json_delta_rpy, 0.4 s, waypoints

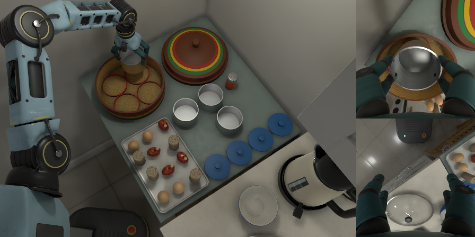R 348 16 1098, 0 0 -100, 0 100 0, 112, tips 19 -66 131, 19 66 131, -19 66 131, -19 -66 131. L 165 698 984, 0 0 -100, 99 -15 0, 78, tips 19 47 131, 19 -47 131, -19 -46 131, -19 47 131. Base. Camera 382 92 1898, -3 38 -93, 100 8 0

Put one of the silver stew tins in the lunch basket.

{"right": {"position": {"x": 0.1, "y": 0.4, "z": 0.0}, "rotation": {"roll": 0.0, "pitch": -0.1, "yaw": 0.0}}, "left": {"position": {"x": 0.0, "y": 0.0, "z": -50.0}, "grip": 0.56, "thumb": {"thumb_x": -0.6, "thumb_y": -12.9, "thumb_z": 0.1}, "index": {"index_x": 0.0, "index_y": 22.3, "index_z": -1.0}, "middle": {"middle_x": 0.0, "middle_y": 20.8, "middle_z": -1.1}, "ring": {"ring_x": 0.0, "ring_y": -21.6, "ring_z": -1.1}}}
